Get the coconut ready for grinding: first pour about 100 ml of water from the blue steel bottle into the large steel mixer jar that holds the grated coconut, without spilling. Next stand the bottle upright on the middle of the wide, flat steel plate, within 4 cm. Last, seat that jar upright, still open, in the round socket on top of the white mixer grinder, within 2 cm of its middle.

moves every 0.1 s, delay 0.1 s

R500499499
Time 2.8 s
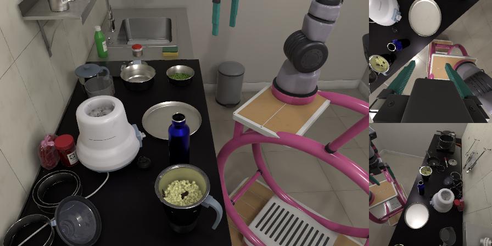C541 R529593472498600495568505573080e623517498

R499505495501499502500
R498513489503498506500
R497523481506496510500
R496533473508495513500
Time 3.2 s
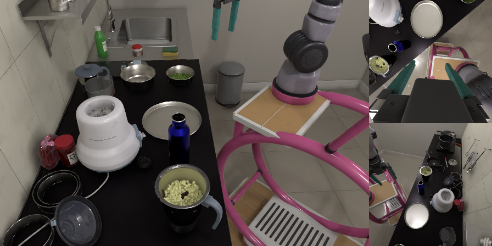C541 R528597469493600498566506575080e623517498

R495540466510494516500
R493543462511493519500
R492545460511492519500
R491546458511492519500
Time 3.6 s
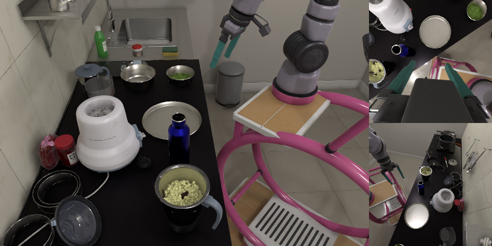C541 R525617453465593513555509583080e616516494

R491547457511492519500
R492547457511492520500
R491547459510492520500e421522453
R490547461510492520500
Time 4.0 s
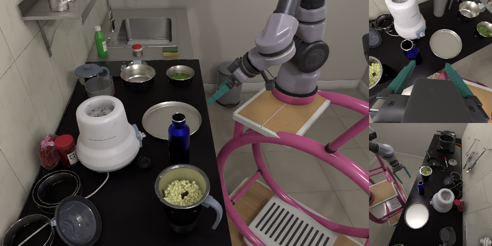C541 R522634437442579522545508589080e592519487

R488548466510493520500
R485548471510494520500
R482546479509495518500
R480543489507496516500
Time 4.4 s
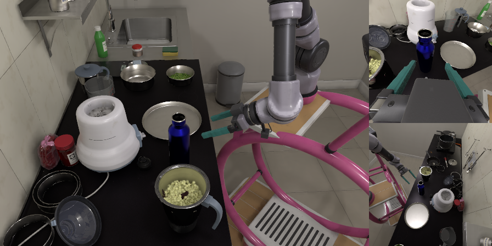C541 R515657422419553525533505594080e563542450

R481535497505498513500
R485525502504499510500
R491514504
R497505502
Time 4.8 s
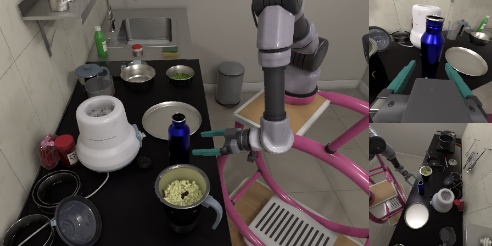C541 R509669421412540527531504595080e558555436

R500500501500500501500
hold
hold
R495502503
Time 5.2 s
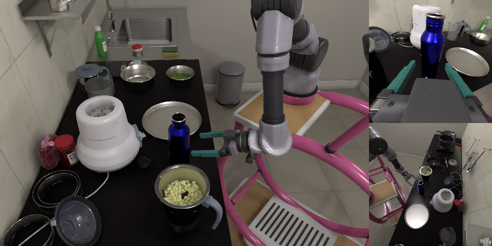C541 R509669421412539526530504595080e557557435

R486506506
R479509508
R475510509
R473510510
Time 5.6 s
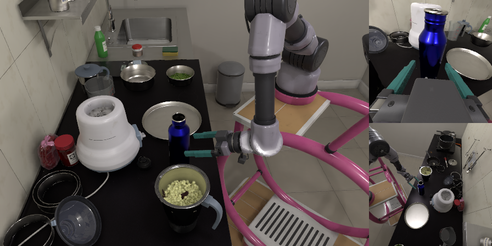C541 R502673424412539527530504595080e554559435

R474510511
R477509509
R480508508
R486505506
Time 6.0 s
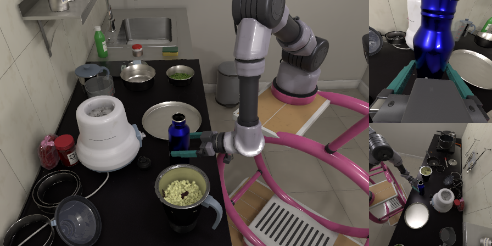C541 R491677428412539527531504595080e548563438

hold
R500499500
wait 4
R502498500
hold
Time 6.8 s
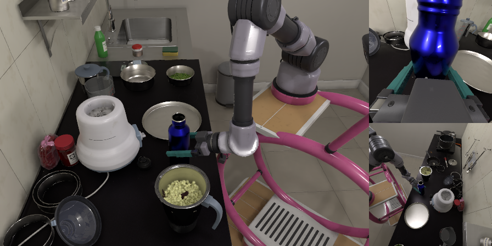C541 R488678429412539526530504595080e545564439

hold
R501499500500500500460
R501499500500500500460
R501499500500500500460
R501499500500500500460
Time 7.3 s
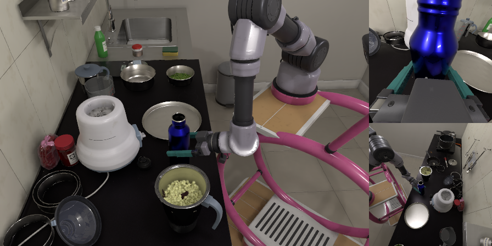C541 R488678429412539526530504595071e546564439

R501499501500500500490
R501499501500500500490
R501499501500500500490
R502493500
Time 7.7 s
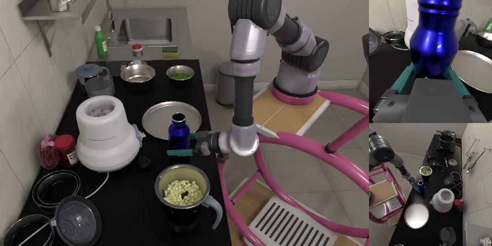C541 R488678429412539526530504595071e546564439

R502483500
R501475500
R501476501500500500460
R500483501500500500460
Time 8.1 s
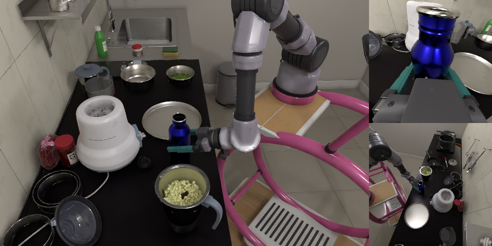C541 R488672429412539526530504595073e548559442

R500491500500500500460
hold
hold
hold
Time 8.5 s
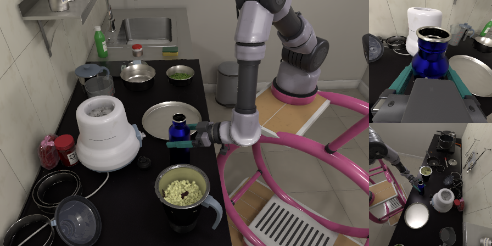C541 R488668429412540526530504595075e549555444

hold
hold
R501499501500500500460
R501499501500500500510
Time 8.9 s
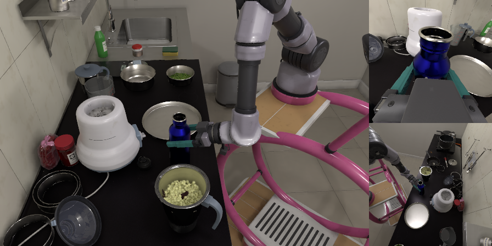C541 R488668429412540526530504595070e550555444

hold
hold
hold
hold
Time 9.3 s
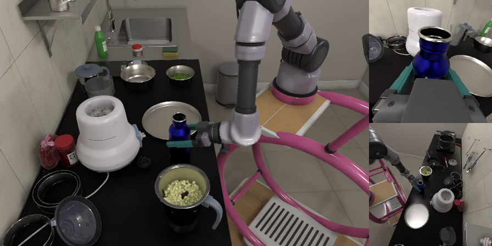C541 R488668429412540526530504595080e549555444

hold
R501502499
R502512499
R502520499
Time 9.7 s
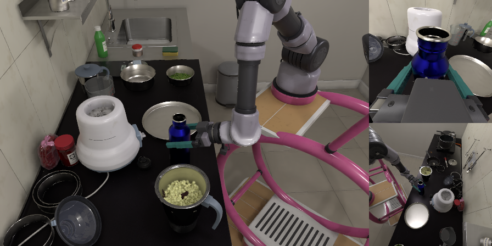C541 R488668429412540526530504595080e549556444

R501522500
R501519500
R501510500
hold
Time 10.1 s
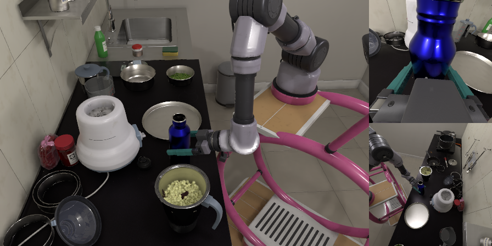C541 R488677429412540526530504595080e546563439

hold
R501499500500500500460
R501499500500500500460
R501499500500500500460
R501499500500500500460
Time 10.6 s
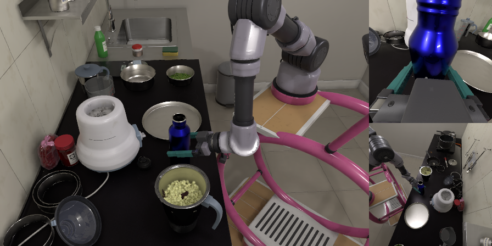C541 R488678429412540526530504595070e545564439

R501499500500500500490
R501499500500500500490
R501499501500500500490
hold
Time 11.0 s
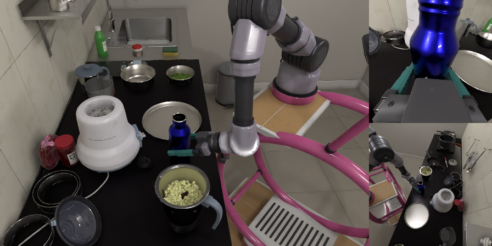C541 R488678429412540526530503595070e545564439

R501496501
R501488500
R501478499
R502473499
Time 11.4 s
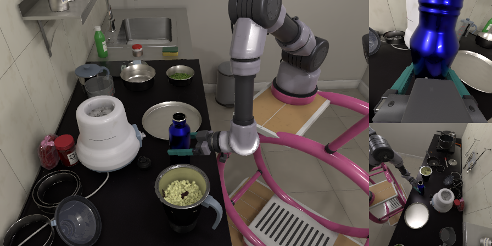C541 R488677429412540526530503595071e546562440

R502476500
R501485500
R501494500
hold
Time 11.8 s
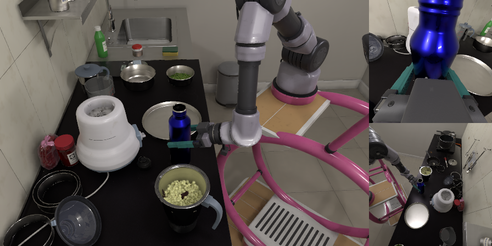C541 R489668429412540526530503595071e549556444

R502498500500500501500
hold
hold
R503493498503500499500
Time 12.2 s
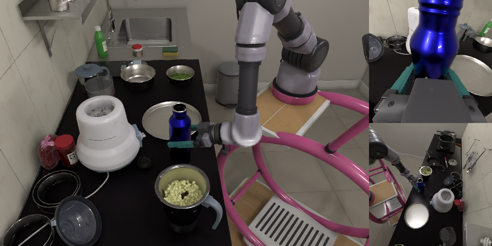C541 R489668429412539526530504595071e550556443

R506487496506500498500
R510481493509500496500
R512477492512500496500
R513475490515500495500
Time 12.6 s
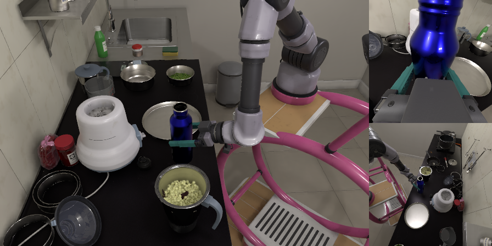C541 R491663427414540531530492595071e555552443

R514475490517500494500
R515478489518500494500
R515482490518500495500
R515486490517500495500
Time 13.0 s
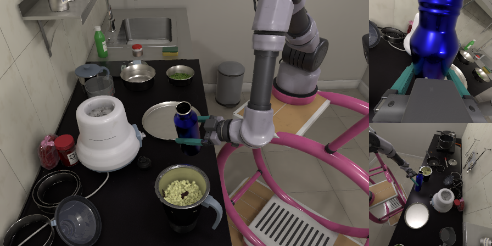C541 R497654422417538541528465589071e563549439

R515489490517500494500
R515492491518500494500
R514495491518500494500
R511496491518500494500
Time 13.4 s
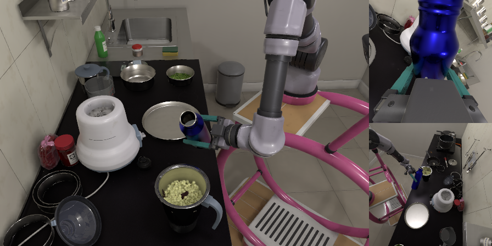C541 R502651418420535549524443579071e567550435

R509497492518500494500
R507497492517500494500
R505498491517500494500
R503499492518500494500
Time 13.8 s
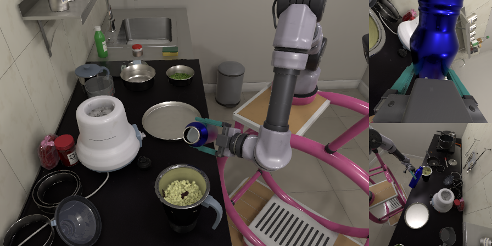C541 R506651414423528558518422561071e571555427

R502498492518500494500
R501498493515500495500
R500499494512499496500
R500498497509499497500
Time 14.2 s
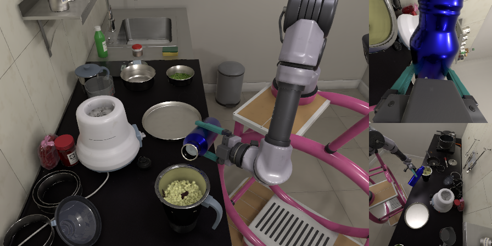C541 R506652410426519564510409539071e574561419

R500498498507500498500
hold
hold
hold
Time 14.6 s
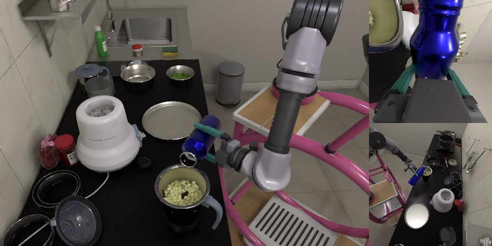C541 R505652409426515565507405530071e576564417

R502498500501500499500
hold
hold
hold
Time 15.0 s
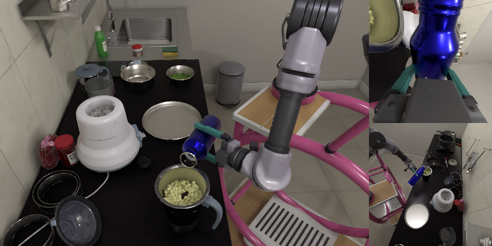C541 R506652409426515565507405530071e576564417

hold
hold
hold
hold
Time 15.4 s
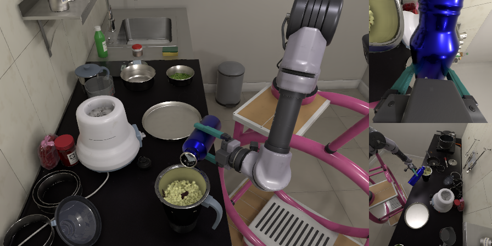C541 R506652409426515565507405530071e576564417

hold
hold
hold
hold
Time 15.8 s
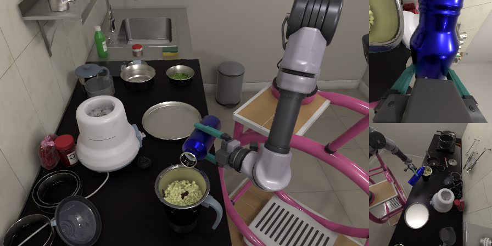C541 R506652409426515565507405530071e576564417

hold
hold
R501496501502500500500
R501495501504500499500
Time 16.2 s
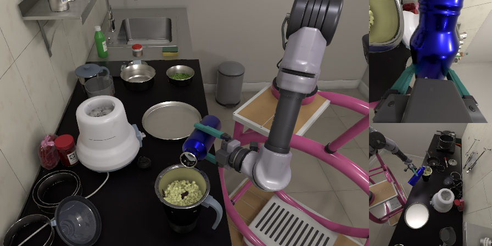C541 R506652409426515565507405530071e576564417

R501494501505500498500
R501492501505500498500
R501492501505500498500
R501493500506500498500
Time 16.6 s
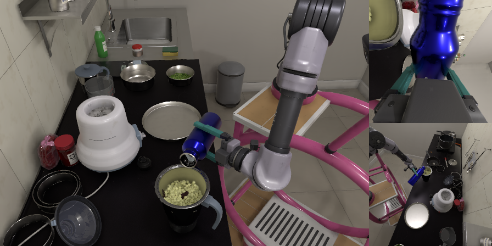C541 R506650409426513566504403523071e577563417

R501493500505500499500
R502494500504500499500
hold
hold
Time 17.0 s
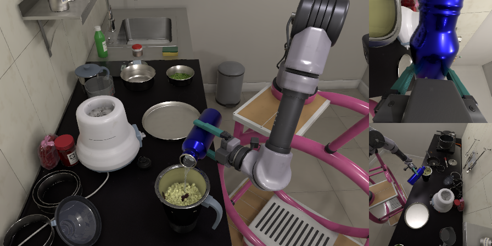C541 R506649409427510567502402518070e579564416

hold
hold
hold
hold
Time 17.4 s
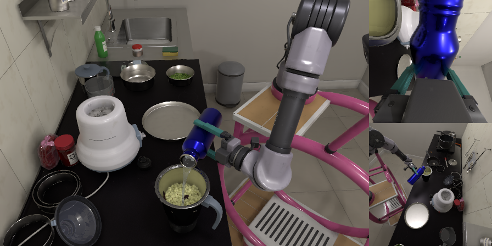C541 R506648409427510567502401517070e579564416

hold
hold
hold
hold
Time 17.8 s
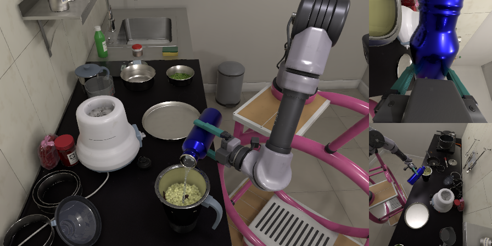C541 R506648409427510567502402517070e579564416

hold
hold
hold
hold
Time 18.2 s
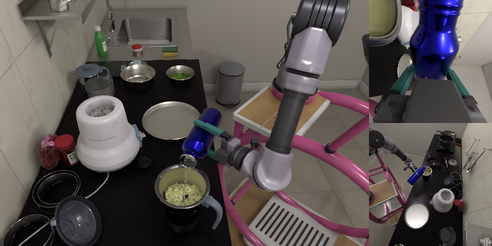C541 R506648409427510567502402517070e579564416

hold
hold
hold
hold
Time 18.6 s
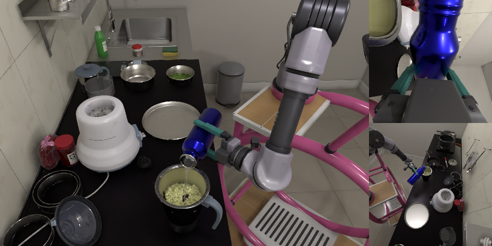C541 R506648409427510567502402517070e579564416

hold
hold
hold
hold
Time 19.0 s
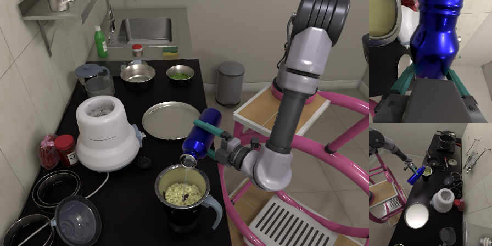C541 R506648409427510567502402517070e579564416

R501500500498500501500
R501502500495500502500
R500505500492500503500
R500506500491500503500
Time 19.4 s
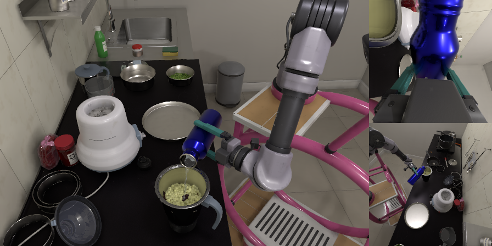C541 R506649409426512567504402521070e578564416

R500506499491500503500
R501505499492500503500
R501504499493500503500
R500502499495500502500
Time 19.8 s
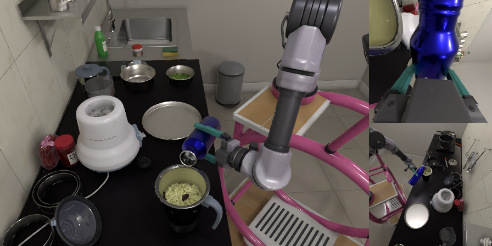C541 R506653408426518564509407536070e575563418

R500500500
hold
hold
hold
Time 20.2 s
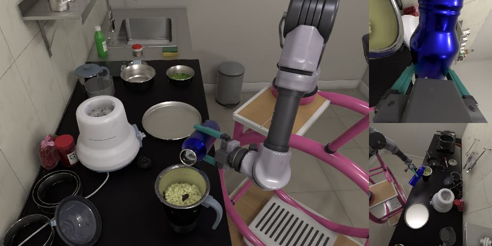C541 R505653408425519564510409539070e574563418

R501498500500500500500
hold
hold
hold
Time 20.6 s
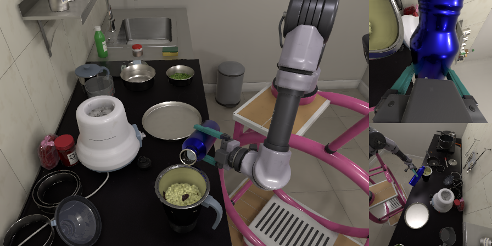C541 R505653408425519564510409540070e574563418

hold
hold
hold
hold
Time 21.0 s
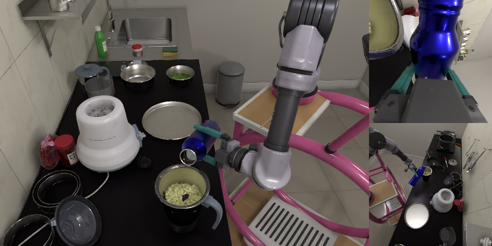C541 R505653408425519564510409540070e574563418

hold
hold
hold
hold
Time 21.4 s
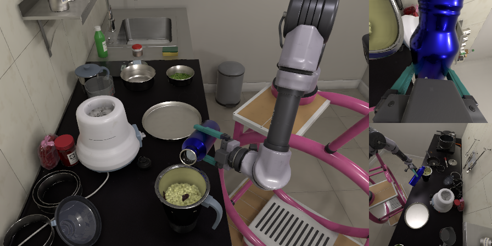C541 R505653408425519564510409540070e574563418

hold
hold
hold
hold
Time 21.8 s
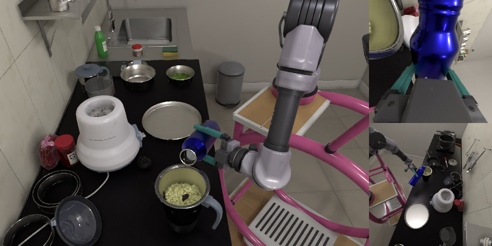C541 R505653408425519564510409540070e574563418

hold
hold
hold
hold
